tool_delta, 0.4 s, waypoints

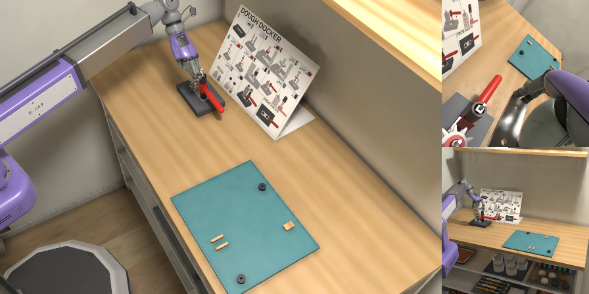R -102 994 1146, 1 100 1, 51 0 -86, 82, tips 15 -1 122, 24 96 121, 6 95 123, -8 28 64, -17 31 56. Base. Camera 1172, 0 78 63, 100 0 0

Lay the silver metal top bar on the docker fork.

R520482504500499500485t500515501i500495502m500491500r500500499l500500501
